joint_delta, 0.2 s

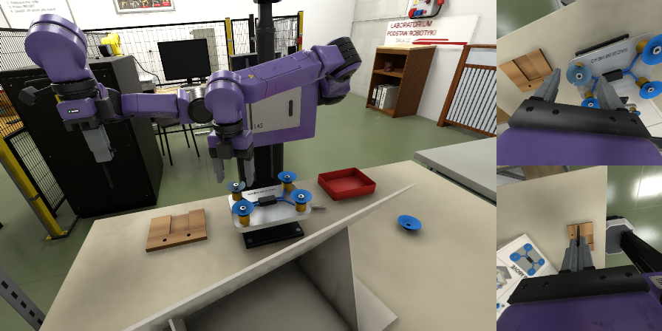R joints 166 83 44 101 -2 -165 1, 389 -471 1049, 0 0 -100, -100 -4 0, 5. L joints 121 -20 74 63 -22 -99 77, 402 -196 938, 0 1 -100, 50 87 1, 68. Torso joints 630. Camera 898 -253 1254, -85 16 -49, 22 97 -7

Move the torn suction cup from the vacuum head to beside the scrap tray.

R502501499500501498501495 L487502487516480533492500
